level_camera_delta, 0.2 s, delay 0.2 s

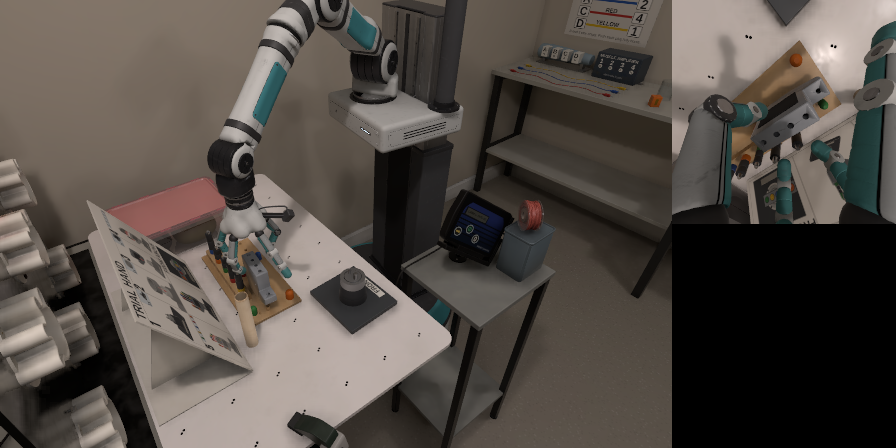R -216 622 717, 0 100 0, -85 0 -53, 68, tips 0 -42 146, 113 -37 129, 25 34 147, -25 34 147, -112 -37 129. Base. Camera 743, -2 60 80, 100 3 0

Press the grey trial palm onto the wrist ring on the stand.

R501506499499500500496t500502500i500500500m498497500r502497500l500500500 B500500500
